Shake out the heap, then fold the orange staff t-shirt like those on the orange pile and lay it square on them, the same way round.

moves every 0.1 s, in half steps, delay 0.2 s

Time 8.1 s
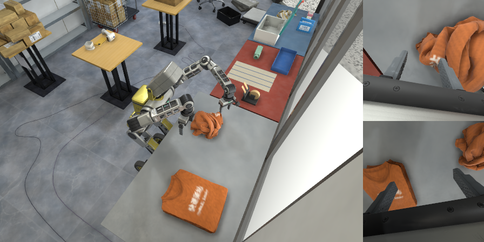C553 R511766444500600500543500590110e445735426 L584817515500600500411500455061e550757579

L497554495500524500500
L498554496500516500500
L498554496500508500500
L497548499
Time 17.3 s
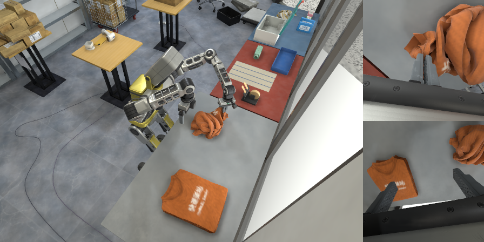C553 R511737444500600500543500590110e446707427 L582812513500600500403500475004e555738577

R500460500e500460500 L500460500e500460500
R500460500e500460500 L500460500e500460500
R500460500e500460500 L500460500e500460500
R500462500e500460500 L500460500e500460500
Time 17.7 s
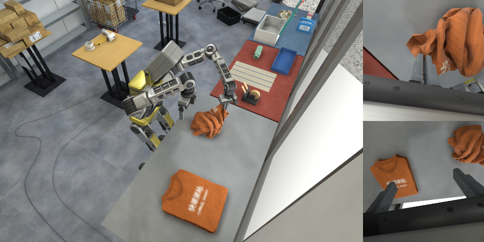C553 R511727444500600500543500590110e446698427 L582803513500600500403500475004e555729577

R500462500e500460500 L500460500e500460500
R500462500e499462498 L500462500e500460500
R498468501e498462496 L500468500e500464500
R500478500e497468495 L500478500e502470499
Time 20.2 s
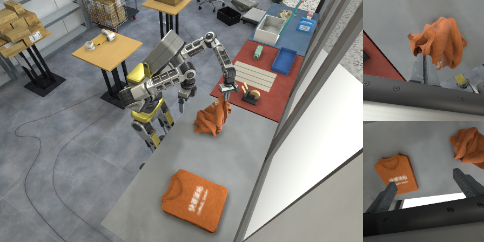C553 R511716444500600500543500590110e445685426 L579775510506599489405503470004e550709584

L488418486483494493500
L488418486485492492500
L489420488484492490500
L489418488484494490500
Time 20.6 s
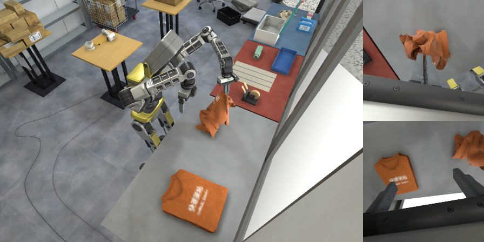C553 R511716444500600500543500590110e445685426 L577757507513596476406504465004e545703588

L490418489485494492500
L490418489483492493500
L490418489482492491500e474476511
L491418491484494490500
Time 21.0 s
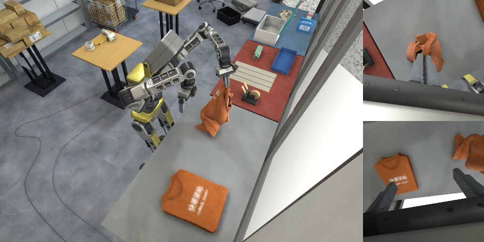C553 R511716444500600500543500590110e445685426 L574739504522591466409506459004e541699592

L491416491485494492500
L491418491485494492500
L492418493484494490500
L492416493482492491500
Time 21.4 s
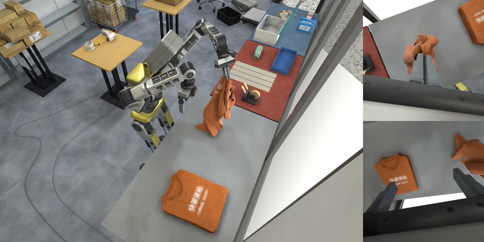C553 R511716444500600500543500590110e445685426 L572720502529585456412506453004e536694593

L492416493482492491500e475478499
L492416493484492490500e473476496
L492416493484494490500e478478493
L492416493484494490500
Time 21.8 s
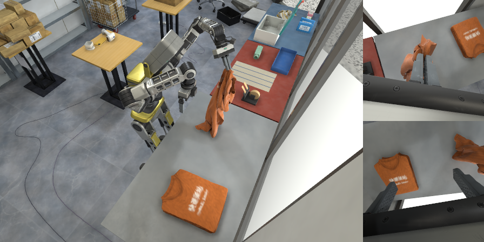C553 R511716444500600500543500590110e445685426 L570702501538576447415506448004e531689592

L493416495482492491500
L493414495482492491500e492490484
L493414495484494490500
L496416496485494492500
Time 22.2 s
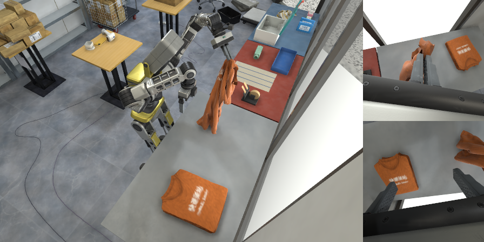C553 R511716444500600500543500590110e445685426 L569683499546566440418504442004e528686590

L494414496484494490500
L495416498484492490500
L495426498485492492500
L496438497487494493500
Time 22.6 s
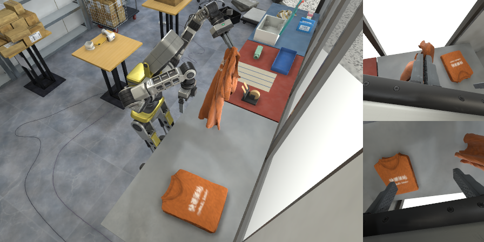C553 R511716444500600500543500590110e445685426 L567664498553555435421503438004e524682584

L499452498490496494500
L498466501492498497500
L498482501
L500494500499500498500
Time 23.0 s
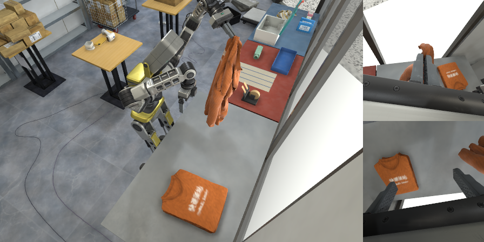C553 R511716444500600500543500590110e445685426 L567651498558547433424501435004e521680580

hold
hold
hold
L499508498
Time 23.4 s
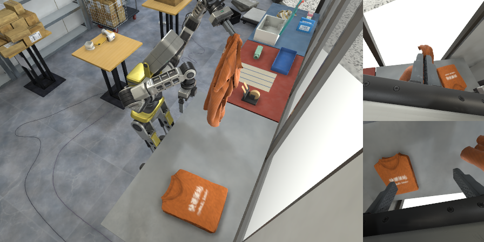C553 R511716444500600500543500590110e445685426 L566650498558546433424500435004e520679580

L496548488e521516532
L491592478e541534549
L487610475e542538548
L489582483
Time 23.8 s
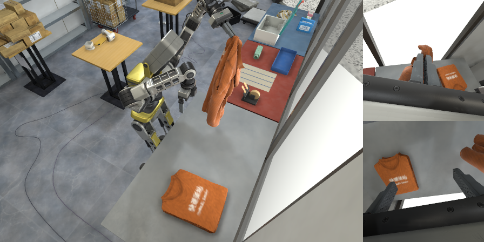C553 R510716444500600500543500590110e445685426 L566657496558546433424501435004e525683586

L502496508
L515420533500500500500
L517392543
L512426528
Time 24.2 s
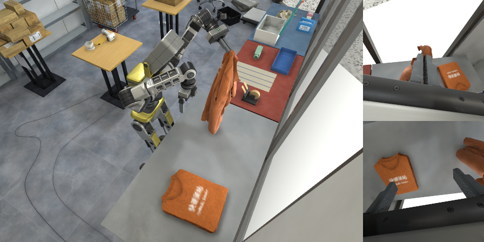C553 R511716444500600500543500590110e445685426 L566665495558545433424500435004e527685587

L496514493
L485586465
L484612459e516524541
L489562479
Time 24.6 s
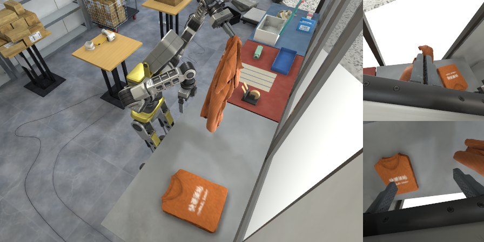C553 R510716444500600500543500590110e445685426 L566659498558546433424501435004e527685587

L502470513
L514404536
L519390542
L509452518
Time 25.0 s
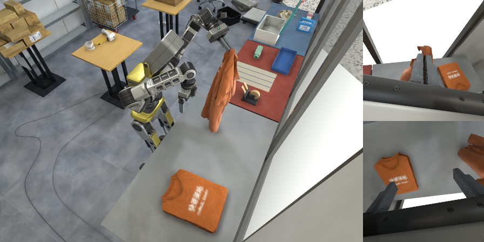C553 R511716444500600500543500590110e445685426 L566664496558545433424500435004e527684587

L491544482
L485598463
L483606462e515520537
L494536488
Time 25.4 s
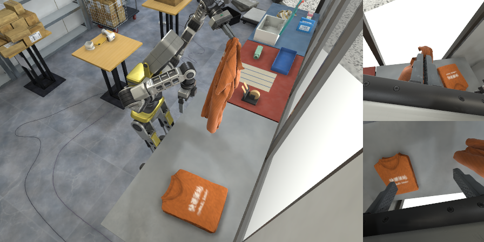C553 R510716444500600500543500590110e445685426 L566661497558546433424501435004e528686588

L508444521
L515396539
L515394539
L505432513
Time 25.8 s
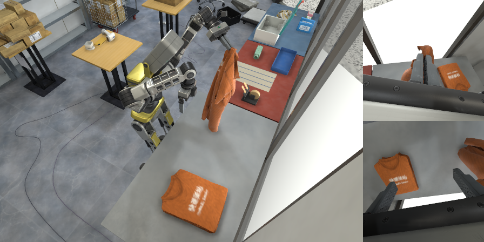C553 R511716444500600500543500590110e445685426 L566662497558546433424500435004e526684586

L495478485
L494498483
L499500494
L500498500
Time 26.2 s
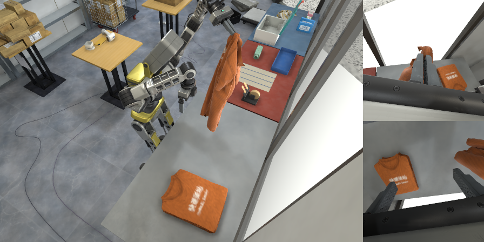C553 R511716444500600500543500590110e445685426 L566650498558546433424501435004e524681579

hold
hold
hold
hold
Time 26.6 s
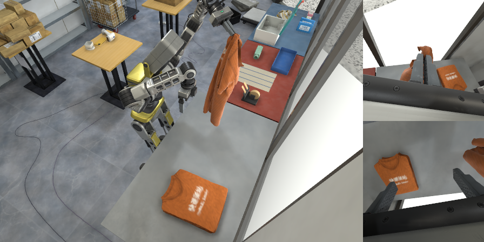C553 R511716444500600500543500590110e445685426 L566650498558546433424500435004e524681579

hold
hold
hold
hold
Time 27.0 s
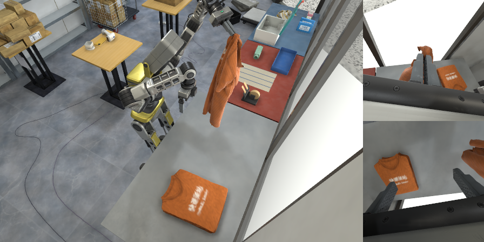C553 R511716444500600500543500590110e445685426 L566650498558546433424500435004e524681579

hold
hold
hold
hold
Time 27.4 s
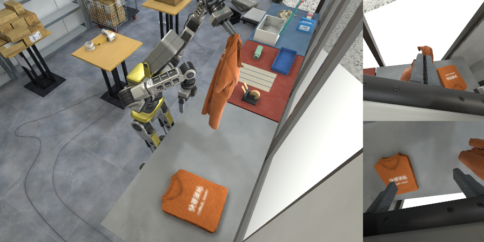C553 R511716444500600500543500590110e445685426 L566650498558546433424500435004e524681579

hold
hold
hold
hold
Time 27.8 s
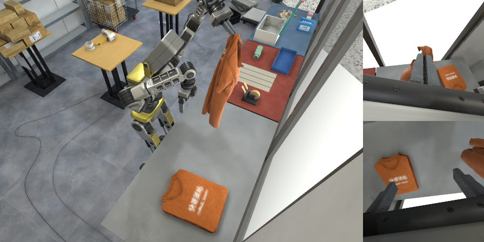C553 R511716444500600500543500590110e445685426 L567650498558546433424500435004e524681579

hold
hold
hold
hold
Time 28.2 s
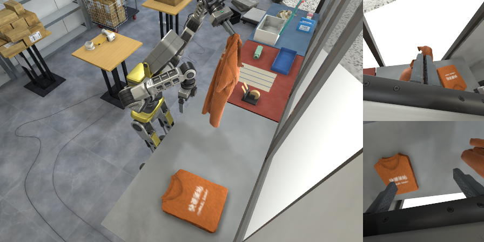C553 R511716444500600500543500590110e445685426 L567650498558546433424500435004e524681579

hold
hold
hold
hold
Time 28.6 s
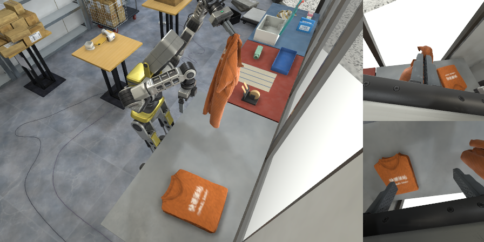C553 R511716444500600500543500590110e445685426 L567650498558546433424500435004e524681579

hold
hold
hold
hold
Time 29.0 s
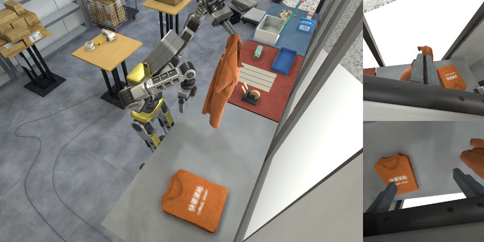C553 R511716444500600500543500590110e445685426 L567650498558546433424500435004e524681579

hold
hold
hold
hold
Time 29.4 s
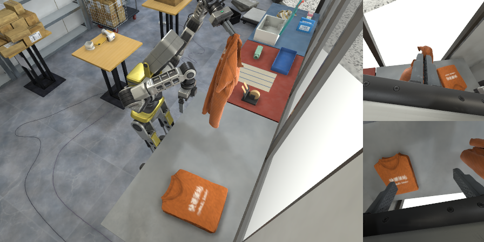C553 R511716444500600500543500590110e445685426 L566650498558546433424500435004e524681579

hold
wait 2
R501498502504504500500
R504496504510508502500e511510490
R507496505515510503500e519516484
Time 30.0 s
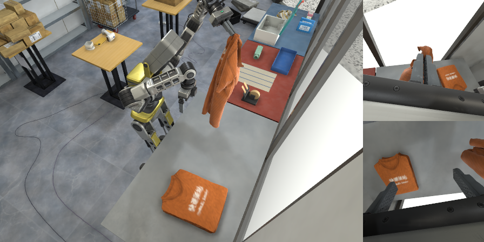C553 R511715444500600501544499590110e445685426 L566650498558546433424500435004e524681579

R508494507518514504497e520518481
R507492510522518504500
R508492512525520505500
R510492511525520505500
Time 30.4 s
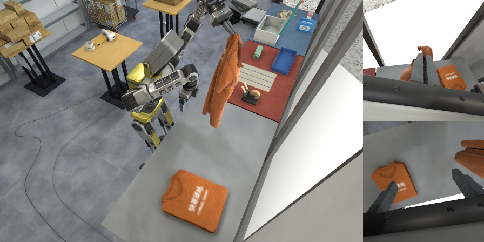C553 R512714446498599515553488584107e449689422 L567650498558546433424500435004e523681579

R513490512525520505500
R513490512525520505500
R511490512525520505497
R510488511525520505500
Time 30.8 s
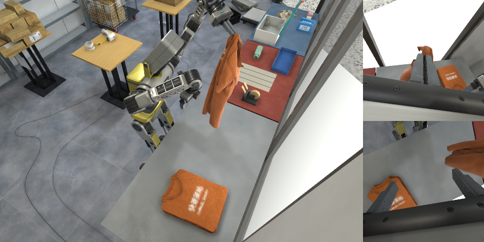C553 R515712448498594534566475571107e451691420 L567650498558546433424500435004e523681579

R512488510524518503500
R513490509526518503500
R512490510527520504497e495508491
R512488510525520505500
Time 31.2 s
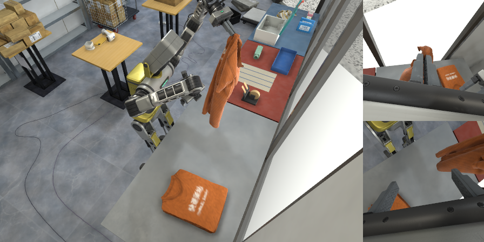C553 R518710451501585552576465554104e452693418 L567650498558546433424500435004e524681579

R513486512525520505500
R514488511525520505500
R513488509525520505500e496526475
R513488507525520505500
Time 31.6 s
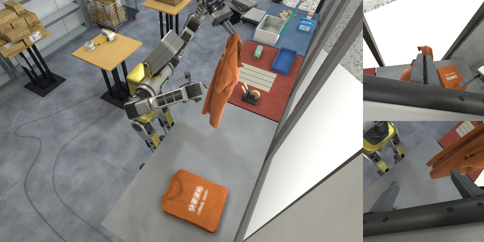C553 R521707453508574567585460534101e450695416 L567650498558546433424500435004e523681579

R513488507527520504497
R513486509526520503500
R513486509524520503500
R514486506525520505500
